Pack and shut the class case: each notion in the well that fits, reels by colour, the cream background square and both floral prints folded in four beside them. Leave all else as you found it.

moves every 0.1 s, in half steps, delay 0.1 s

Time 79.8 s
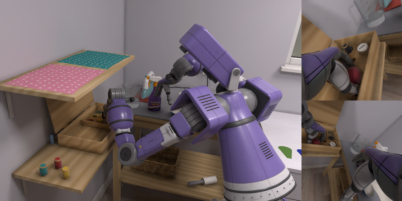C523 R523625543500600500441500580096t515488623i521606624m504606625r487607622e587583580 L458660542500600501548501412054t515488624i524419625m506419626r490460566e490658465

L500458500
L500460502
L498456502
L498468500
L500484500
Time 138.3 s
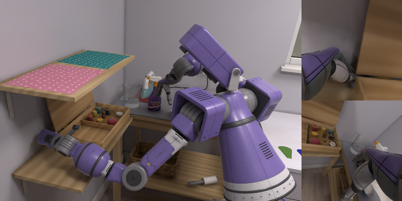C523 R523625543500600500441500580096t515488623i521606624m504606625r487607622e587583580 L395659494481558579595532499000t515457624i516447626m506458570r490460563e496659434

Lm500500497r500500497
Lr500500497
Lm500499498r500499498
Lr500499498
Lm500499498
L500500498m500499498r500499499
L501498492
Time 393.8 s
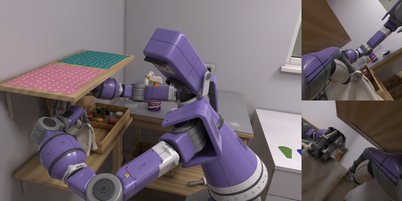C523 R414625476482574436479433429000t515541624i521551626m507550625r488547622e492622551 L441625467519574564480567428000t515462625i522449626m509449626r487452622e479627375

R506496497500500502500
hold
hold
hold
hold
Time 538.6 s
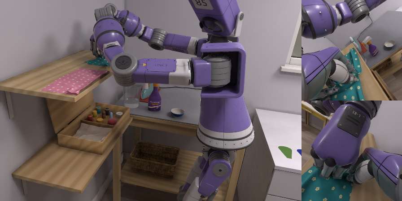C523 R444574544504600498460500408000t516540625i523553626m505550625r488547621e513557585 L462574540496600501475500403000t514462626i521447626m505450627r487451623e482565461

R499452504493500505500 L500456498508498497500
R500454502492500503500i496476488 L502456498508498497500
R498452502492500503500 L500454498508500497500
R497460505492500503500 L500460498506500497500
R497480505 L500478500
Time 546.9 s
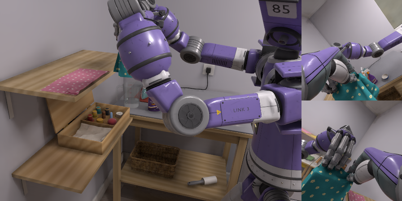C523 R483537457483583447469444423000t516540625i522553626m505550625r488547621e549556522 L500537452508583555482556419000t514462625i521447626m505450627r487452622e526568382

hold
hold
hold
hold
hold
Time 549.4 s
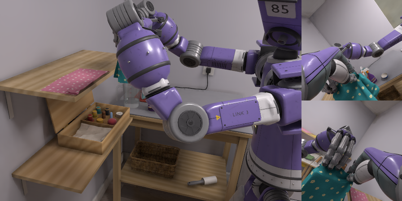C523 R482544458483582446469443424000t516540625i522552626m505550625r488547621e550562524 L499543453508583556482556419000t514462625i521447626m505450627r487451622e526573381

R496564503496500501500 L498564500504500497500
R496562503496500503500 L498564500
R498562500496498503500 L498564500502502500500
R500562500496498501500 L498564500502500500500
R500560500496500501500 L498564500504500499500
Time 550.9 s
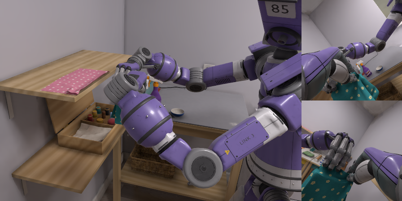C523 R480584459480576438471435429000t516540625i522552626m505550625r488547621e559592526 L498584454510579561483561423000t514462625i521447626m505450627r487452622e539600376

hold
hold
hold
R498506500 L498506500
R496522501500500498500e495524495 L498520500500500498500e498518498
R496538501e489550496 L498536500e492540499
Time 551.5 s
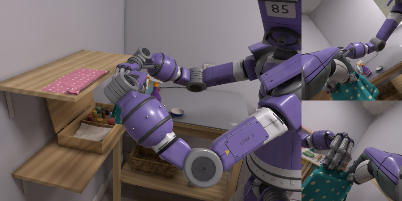C523 R480584459480576439471435429000t516540625i522552626m505550625r488547621e559592526 L497585454509579561483561423000t514462625i521447626m505450627r487452622e539600377

R496550501499500496500e484570502 L496548499499500496500e488560500
R498544500e484572504 L498544500e486564500
R500554500e488576502 L502554500e490568499
R502546500e488568502 L502546500e492562499
R502540500e488562504 L502542500e490556498
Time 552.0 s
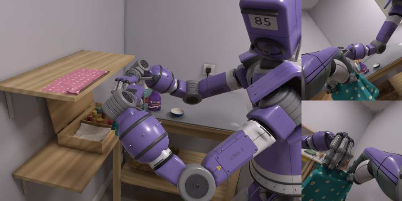C523 R480598459482577438469436429000t516540625i522552626m505550625r488547621e556609526 L497598454511579560484561423000t514462625i521447626m505450627r487452622e537615376

R500536500e488558504 L500538500e488552498
R500534500e486554504 L500534500e488550500
R500536500e488554504 L502536500e490552499
R502538500500500502500e490554503 L502536500e490550499
R502538500e492552501 L500538500e492550499
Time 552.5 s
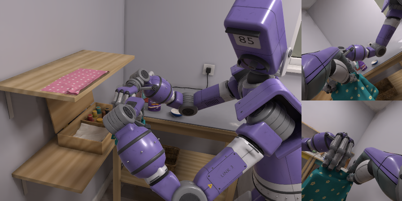C523 R480609459482577438470436429000t516540625i522552626m505550625r488547621e553625527 L497609454511579560484561423000t514462625i521447626m505450627r487452622e534629376

R500534500e490548501 L500534500502500502500e492546499
R500536500e492548501 L502540500e494548499
R500536500e492546501 L502538500e494546499
R500538500e494548501 L500538500e494544499
R500536500500500502500e494546499 L500538500e494544499
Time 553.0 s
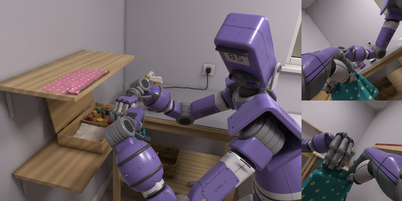C523 R480619459481577439470436429000t516540625i522552626m505550625r488547621e551638528 L497619454510579561483562423000t514462625i521447626m505450627r487452622e532642376

R500538500e494546499 L500538500e496544499
R500538500e494544499 L502536498500500502500e496542499
R500530500e492540499 L502532498e494538499
R500520500e492532499 L500522500e490530499
R500506500500500502500 Le492514501
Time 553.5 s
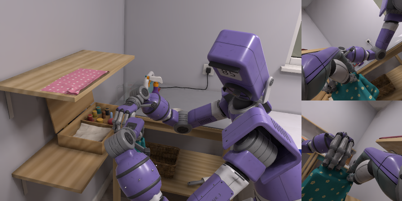C523 R480628459480577439470436429000t516540625i522552626m505550625r488547621e549650527 L497629454510579561483562423000t514462625i521447626m505450627r487452622e531654375

hold
hold
hold
L500504500500500500500
hold
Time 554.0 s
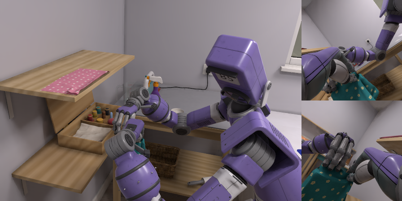C523 R480629459480577439471436429000t516540625i522552626m505550625r488547621e549652527 L497629454510579561483562423000t514462625i521447626m505450627r487452622e530655376

hold
hold
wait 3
B503500500
B513500499
B528499498
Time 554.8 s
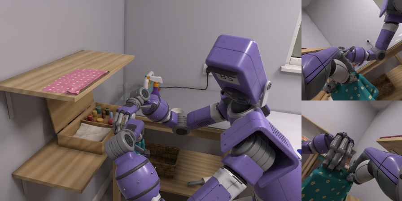C523 R480629459480577439471436429000t516540625i522552626m505550625r488547621e548652528 L497629454510579561483562423000t514462625i521447626m505450627r487452622e529655376

B542499497
B553499497
B559499496
B560498496
B554498497
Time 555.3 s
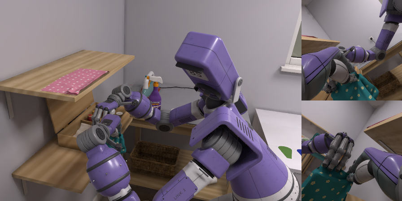C523 R455629467479577439470436429000t516540625i522552626m505550625r488547621e527652534 L472629462510579561482562423000t514462625i521447626m505450627r487452622e507655382

B545499497
B534500498
B519500499
hold
hold
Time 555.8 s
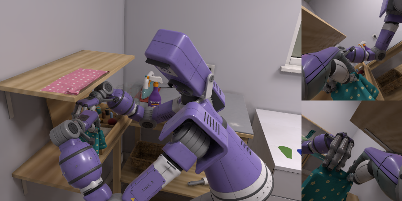C523 R436630473479577439469436430000t516540625i522552626m505550625r488547621e507652540 L453630467511579561481562424000t514462625i521447626m505450627r487452622e485655388

hold
hold
hold
L500500500
hold
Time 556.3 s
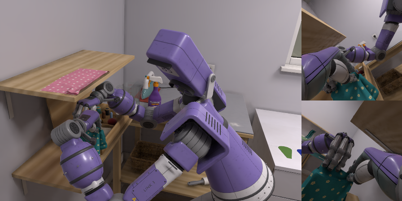C523 R437629472479577439470436430000t516540625i522552626m505550625r488547621e507652540 L454630467511579561481562424000t514462625i521447626m505450627r487452622e485655388

hold
hold
hold
hold
hold
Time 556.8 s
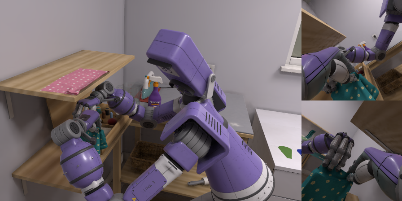C523 R437629472479577439470436430000t516540625i522552626m505550625r488547621e507652540 L454629467511579561481562424000t514462625i521447626m505450627r487452622e485655388

R494500501 L494500501
R488500504 L488498504
R481500505 L481498507
R475500508500498500500 L475498508
R469500511 L471498510
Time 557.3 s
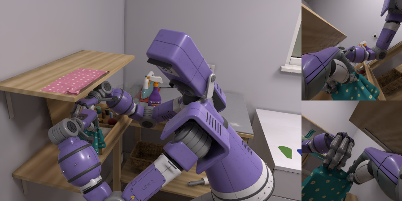C523 R434629473479577439470436430000t516540625i522552626m505550625r488547621e506651539 L451629468511579561481562424000t514462625i521447626m505450627r487452622e484654390

R468500515 L468498515500498500500
R466498519 L468500519
R467498521e484474504 L469500523
R474500526e489476510 L474500526
R478504531e493484509 L480502527
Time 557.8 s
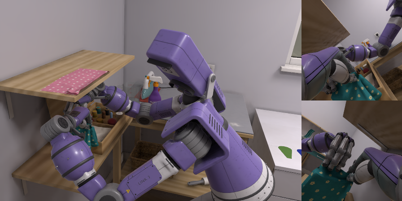C523 R426629478480577439470436429000t516540625i522552626m505550625r488547621e502646538 L443629473511579561482562423000t514462625i521447626m505450627r487452622e479651395

R483506535 L487504532
R489508536 L489508536500500500500
R494508539 L493508537500502502500
R498510541500502500500 L496512539
R504510538 L501512536500502500500
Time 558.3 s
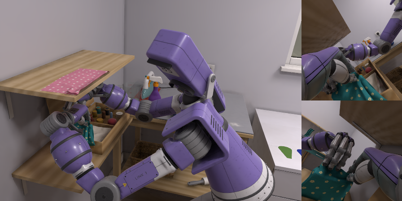C523 R423631487479577439470436429000t516540625i522552626m505550625r488547621e501643541 L440631482511579561480561424000t514462625i521447626m505450627r487452622e476650402

R505514536500502500500 L505514534498502500500
R507516535502504500500 L507516533496502501500
R507516533504502499500 L507516533492502503500
R507518531506502497500 L507516533488502504500
R507520531506502497500 L507516533486502504500
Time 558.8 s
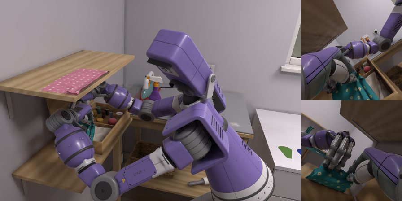C523 R424635497478578441468437429000t516540625i522552626m505550625r488547621e505645546 L441635491511582557478558421000t514462625i521447626m505450627r487452622e475650408

R506520529506502497500 L509518531486502504500
R504520530506502497500 L509520531486502504500
R507522531508502497500 L509522531486502504500
R507522531508502497500 L507522531486500504500
R506520529508502497500 L509520531486500504500
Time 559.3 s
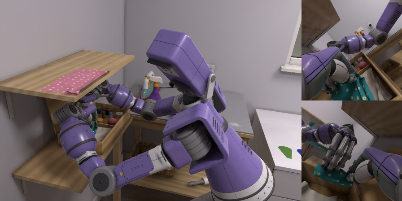C523 R426640505479582446465442426000t516540625i522552626m505550625r488547621e508645549 L443640499509588546475546415000t514462625i521447626m505450627r487452622e473648413

R506520527507502495500 L509522531486502504500
R508522529509504495500 L509524533486502504500
R507522531511504494500 L507522535486500504500
R507520531511502494500 L507520533488500504500
R507518531511502494500 L507520533488502504500
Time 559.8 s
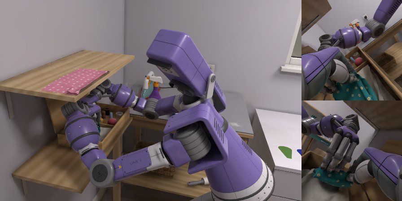C523 R428646513481587454460450423000t516540625i522552626m505550625r488547621e511645553 L445647508506594534472534410000t514462625i521447626m505450627r487452622e472645420

R509520531509502495500 L507520533488502504500
R509520531509502495500 L509520533488502504500
R511520531511502494500 L511520533487500506500
R508518529511502494500 L511516533489500506500
R506514525509500495500 L508514527490502503500
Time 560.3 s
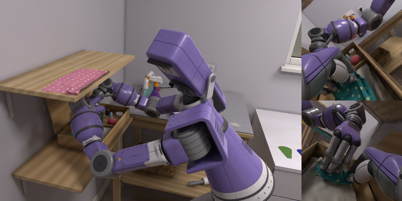C523 R431652522485591462457460419000t516541625i522552626m505550625r488547621e513644557 L447652516503597523470523407000t514462625i521447626m505450627r487452622e471643427

R503512522508500497500 L505512521492502503500
R502508516506500497500 L504508516
R501506510504500497500 L504506512496500501500
hold
hold
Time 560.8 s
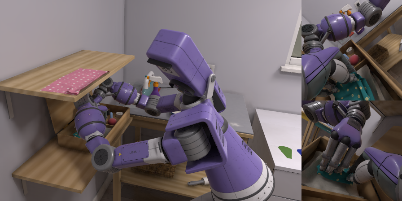C523 R432654526488594467455465417000t516541625i522553626m505550625r488547621e513643558 L449655521502598518469517407000t514462625i521447626m505450627r487452622e471641433

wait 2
R501506506502502500500 L501504504
R502512512 L499510508
R502514514502500500500 L499514510
R502510512502500500500 L499512510
R501506506502500500500 L501508506
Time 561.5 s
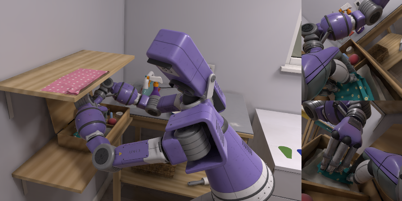C523 R432656528488594469455467417000t516541625i522553626m505550625r488547621e514643559 L448656522502598518469517407000t514462625i521447626m505450627r487452622e472641434

hold
hold
hold
Rt504534482i497479490m500491495r500501501 Lt505464481i498520490m500512492r500500499
Rt502518492i499491496m499499498r499507501 Lt503479491i499509495m499503496r500495500
Rt500499498i499504499m499508500r500510500 Lt501499498i500496499m499491500r500490500
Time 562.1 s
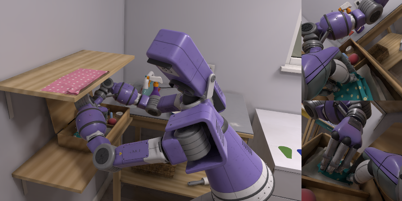C523 R432657529488594469455467417000t516541625i522553626m506550625r488548622e514643559 L449657523502598518469517407000t514461625i522447626m505449627r487451622e472641435

Rt499492499i499511500m499511500r500515501 Lt501506499i499492499m499489499r500486501
Rt499490500i498509499m499511501r500508500 Lt501508500i500492500m500491499r500492499
Rm499506500r500505500 Lt500508500r500496499
Rt500497501i500501500m500501501 Lt500503500i500498500m500499499
Ri500499500m500499500 Li500501500m500501500
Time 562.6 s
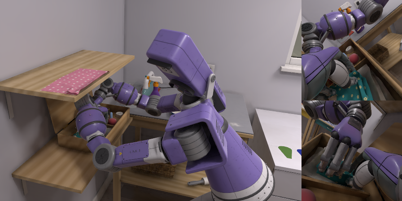C523 R432657529488594469455467417016t515532624i520563625m504562625r487561622e514643559 L449657523502598518469517407015t515468624i521438625m504438625r487439621e472641435

Li500501500
Ri500499500
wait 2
R500498502 L500498502
R501494504 L501496504
R503490506 L501492508500498502500
R503488506 L503488510
R503484506 L503484510502500500500
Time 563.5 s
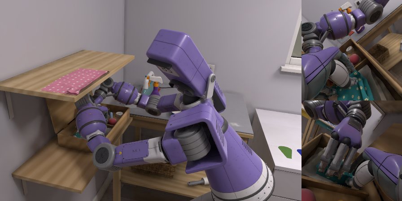C523 R432656530488594469455467417015t515532625i521562626m504561625r487562622e514642560 L449656524501598518469517406014t515468624i521439625m504439625r487439621e472640435

R501482508 L503484508
R501480508 L501482506
R499482506500502500500 L503480504504502499500
R499484504 L502482502
R499488504500502500500 L502486500504502499500
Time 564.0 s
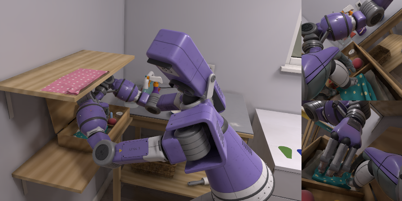C523 R432651532488594469454467417015t515532625i521562626m504561625r487562622e514640561 L449652526501598520469519407014t515468624i521439625m504439625r487439621e471638437

R499492504 L500488500
R498496502 L500494500
L500496500
hold
hold
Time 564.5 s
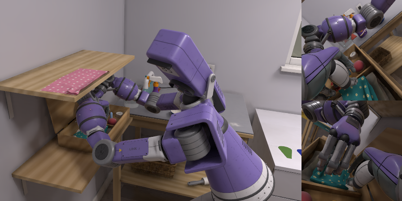C523 R432649532487594469454467418015t515532625i521562626m504561625r487562622e513639561 L450649526502598521468521408014t515468624i521439625m504439625r487439621e471638437

hold
R501496496 L501498492502500498500
R504494489 L503496479
R506492483 L503494467504498497500
R507490479e509502505 L506490459506498497500
R510486474498502502500 L506486447505498495500
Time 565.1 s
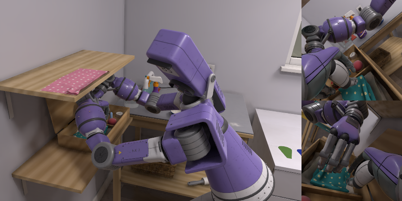C523 R433648530487594470454467418015t515532625i521562626m504561625r487562622e514640561 L450648522503597523469522408014t515468624i521439625m504439625r487439621e471640433

R512484472 L507486440505498495500e497512438
R516486471498500500500 L509486438507498495500e498510434
R518486471498498500500 L511488436507498495500
R516488471496498501500 L513488437506498497500
R516490469 L513490439506498497500
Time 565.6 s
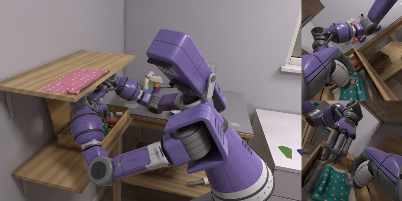C523 R436645523486594469454466418015t515532625i521562626m504561625r487562622e516641562 L453644507506595529472530409014t515468624i521439625m504439625r487439621e471644418

R518490469498498502500 L513488437506498497500
R518490471498498502500 L513488437506498497500
R520492473498498500500 L515488439506498497500
R520494473498498500500 L516490441
R522494472498496500500 L516492441504500497500
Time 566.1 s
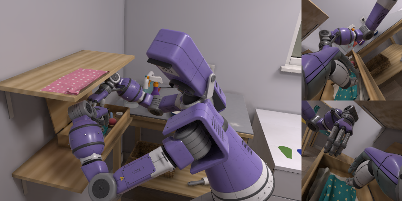C523 R441642515486593467455464418015t515532625i521562626m504561625r487562622e518644562 L456641491507594535474535410014t515468624i521439625m504439625r487439621e475648403

R521494475498496500500 L516492443506498497500
R514496484 L509496464
L504498487500500500500
hold
hold
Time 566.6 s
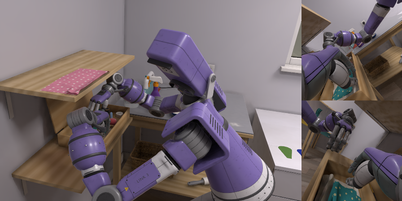C523 R445641510486593466457463418015t515532625i521562626m504561625r487562622e519645561 L459640479507592538476538411014t515468624i521439625m504439625r487439621e479650394

R523492474496498501500t500498500i500502500m500503500r500503500 L505492477t500503500i500496500m500496500r500496500
R543484449494496503500t500492500i500508500m500508500r500508500 L511482454t500509500i500491500m500491500r500490500
R553480438496496503500t500487500i500513500m500513500r500513500 L518476441500498500500t500514500i500486500m500486500r500486500
R554480441496496501500t500486500i500514500m500513500r500514500 L518476443t500513500i500487500m500487500r500488500
R552480444496496501500m500509500 L516476445i500492500r500492500
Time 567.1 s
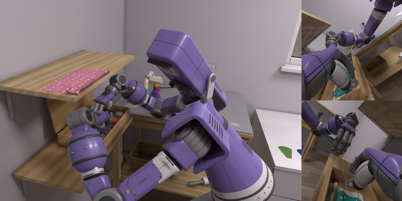C523 R452638501485592463459460418028t515525625i521569626m504569625r487569622e521648561 L461636472507593537476538411030t515476624i521430625m504430625r487430621e480649388

R551478446498496500500 L516476445500498500500
R551474446500496500500 L518478441
R549472446500496500500 L518480441
R549474448498496500500 L514478443
R547474451498496498500 L512478446498498498500
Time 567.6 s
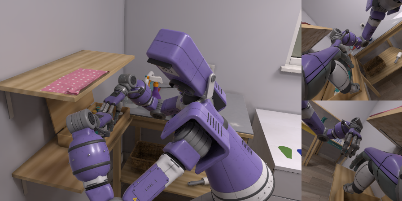C523 R466632487486591462462459417047t515516625i521578626m504578625r487579622e520648560 L466630456506592538477538410046t515484624i521422625m504422625r487422621e486646376

R542474457 L511480452
R534478467500498500500 L509484462
R523486476 L506490473500500500500
R516490485500498500500 L504494483
L501498492
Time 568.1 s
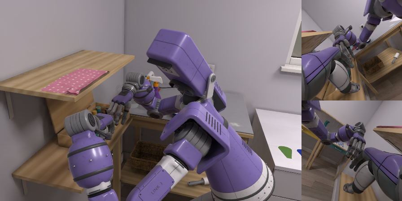C523 R476626476487591461463459417047t515516625i521578626m504578625r487579622e516647558 L468626445505593537478538410046t515484624i521422625m504422625r487422621e490643368

hold
R500500500
L500500500
R500498500
R500492502e501490506 L502494500
R500482502e503476508 L500482500e502482498
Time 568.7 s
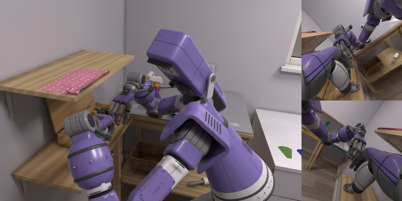C523 R477625476487591461464459416047t515516625i521578626m504578625r487579622e515646558 L469625444506593537478537410046t515484624i521422625m504422625r487422621e491643367

R500470502e505462509 L500468500500500502500e504468497
R500460500e505452507 L500460500e504458497
R500450500500500502500e503446506 L502452500e500452500
R500446500e501442504 L500446500e498450502
R502452500e505448503 L500450500e500452502
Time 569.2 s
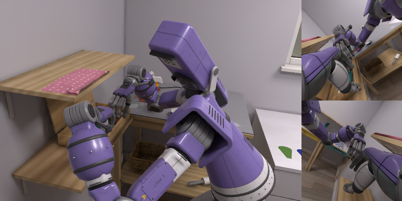C523 R477616476486591461464459416047t515516625i521578626m504578625r487579622e516636559 L469616444505593537478537410046t515484624i521422625m504422625r487422621e491634367

R502458500e508452501 L500458500e504456501
R500456500e510450501 L502456500500500502500e506456501
R500456500e510450501 L502456500e508454501
R500456500e512448500 L500454500e508452501
R500454500500500502500e514446500 L500454500e508450501
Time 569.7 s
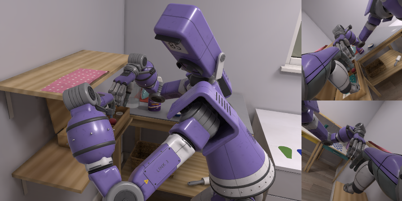C523 R477603476486591461464459416047t515516625i521578626m504578625r487579622e518622560 L469603444504593537478537410046t515484624i521422625m504422625r487422621e491621367

R500454500e514446500 L500456500e510450501
R502456500e516448500 L502456500e510452501
R502454500e516446498 L502452500500500502500e510450502
R502458500e520450497 L500458500e513454504
R500458500e521448495 L500460500e515454504
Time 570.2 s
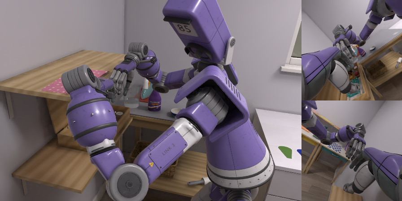C523 R477591476485591461465459416047t515516625i521578626m504578625r487579622e522607560 L469591444504593538478537410046t515484624i521422625m504422625r487422621e494608368

R500462500e523450495 L500460500e515452504
R500462500e525450492 L500462500e517452506
R498468500e529454490 L498470500500500498500e521456507
R498482500500500498500e531464489 L498484500e524464509
R496496501499500496500e521480491 L496494501499500496500e515480508
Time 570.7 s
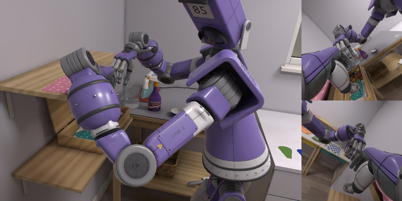C523 R477580476486591461465458416047t515516625i521578626m504578625r487579622e528594558 L469581444504592538478538410046t515484624i521422625m504422625r487422621e498595369

R496506501e507496495 L496504501e505496505
hold
hold
L502492500
hold
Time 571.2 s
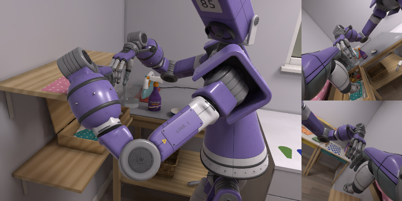C523 R477581476487591461464459416047t515516625i521578626m504578625r487579622e531592557 L468581444506593537478538410046t515484624i521422625m504422625r487422621e500593371

R502494500 L502494500
R502484500502500500500 L500486500498500500500
R500472500506500497500 L500478502496500503500
R496460501510500497500 L503470504494500503500
R492450503512502496500 L501462506490500501500
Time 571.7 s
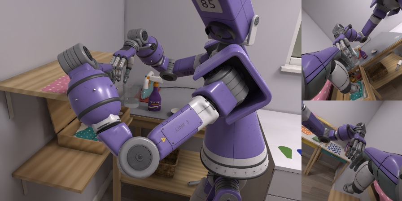C523 R477578476488592462464461415047t515516625i521578626m504578625r487579622e529589556 L469578444505593536478537410046t515484624i521422625m504422625r487422621e499592371

R484440502516502496500 L499454510488500504500
R470442504515500494500 L499450518488498504500
R457454508513500494500 L498454525486498504500
R445464512511500494500 L494458531484500504500
R439470513510500497500 L491464538487500506500
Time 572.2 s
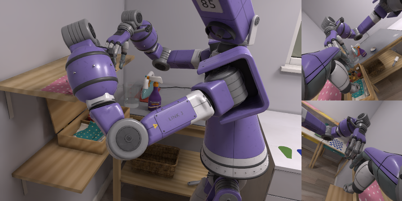C523 R471564477493596474462473412047t515516625i521578626m504578625r487579622e519574552 L468567447503596526478526406046t515484624i521422625m504422625r487422621e491582377

R437480511508500497500 L492472544489500506500
R437486509510500497500 L491480546488500504500
R436492507510500497500 L487488548488500504500
R432496504510502499500 L483494551490500503500e483462535
R436500501510502499500 L485496547492500503500e487464524
